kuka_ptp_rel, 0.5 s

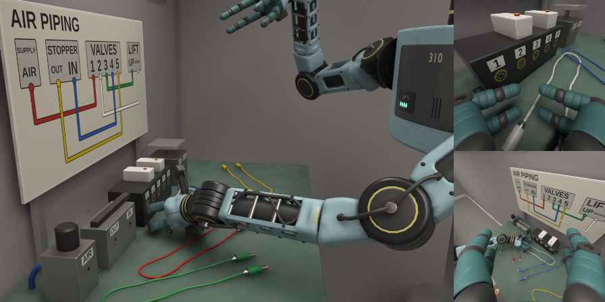R joints 41 66 20 129 -84 92 -69, 410 -276 444, 75 45 -48, 47 -88 -8, 112, tips 19 -66 131, 19 66 131, -19 66 131, -19 -66 131. L joints 42 -1 -49 55 76 -31 37, 600 -152 18, 41 -82 -41, -89 -45 0, 22, tips 19 19 109, 19 -19 109, -19 -18 109, -19 19 108. Torso joints 706. Base. Camera 561 695 380, -11 -96 -25, -99 11 0

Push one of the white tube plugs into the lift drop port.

R: PTP_REL {A1 -0.04, A2 -0.04, A3 0.29, A4 0.16, A5 0.11, A6 0.16, A7 0.12}
L: PTP_REL {A1 -0.04, A2 0.51, A3 -0.28, A4 1.32, A5 -1.05, A6 -0.13, A7 1.66}
L: GRIP(2.5)
L: SET_thumb({thumb_x 0.0, thumb_y -7.8, thumb_z 0.0})
L: SET_index({index_x 0.0, index_y 7.3, index_z -0.1})
L: SET_middle({middle_x 0.0, middle_y 6.7, middle_z -0.4})
L: SET_ring({ring_x 0.0, ring_y -6.0, ring_z -0.2})
